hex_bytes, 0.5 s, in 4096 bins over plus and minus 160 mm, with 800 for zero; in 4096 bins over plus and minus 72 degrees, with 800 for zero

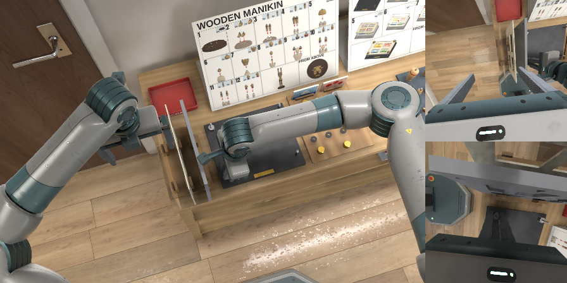R -19 1176 348, -13 99 -3, -28 0 96, 17. L -212 934 329, 0 100 0, 96 0 28, 128. Base. Camera 1233, -5 94 35, 100 5 0

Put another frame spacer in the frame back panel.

8007FF866800800800FFF800800800800800800000800800800
